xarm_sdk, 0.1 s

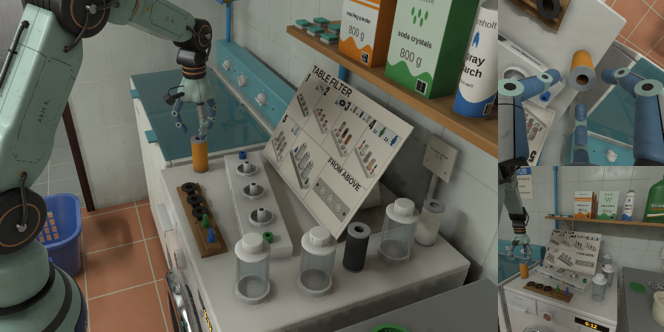R 395 302 130, 0 0 -100, 0 100 0, 59, tips 0 -38 146, 33 19 147, -32 18 147. Base. Camera 169 -694 659, 29 79 -54, 94 -35 0
arm.set_servo_cartesian([394.9, 301.9, 130.0, -180.0, 0.0, -180.0])
arm.set_gripper_position(355)
arm.move_thumb(0.0, -38.2, 146.2)
arm.move_index(32.7, 18.9, 146.7)
arm.move_middle(-32.2, 18.4, 146.6)
base.move(0.0, 0.0, 0.0)

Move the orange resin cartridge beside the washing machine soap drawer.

arm.set_servo_cartesian([395.3, 302.5, 123.4, -180.0, 0.0, -180.0])
arm.set_gripper_position(358)
arm.move_thumb(0.0, -38.2, 146.3)
arm.move_index(32.5, 19.3, 146.7)
arm.move_middle(-32.5, 18.5, 146.7)
base.move(-0.1, 0.2, 0.0)
